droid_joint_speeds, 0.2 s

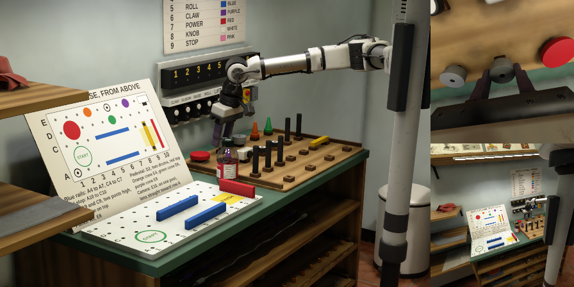R joints 27 87 -98 88 -101 70 -143, 827 185 48, 21 11 -97, -44 90 0, 43. Torso joints 644. Base. Camera -830 1109 568, 85 -46 -27, -48 -88 1

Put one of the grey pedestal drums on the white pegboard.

[-0.04, 0.19, 0.12, 0.32, 0.09, 0.18, 0.32, 0.70, 0.000, 0.000, 0.000, 0.00]
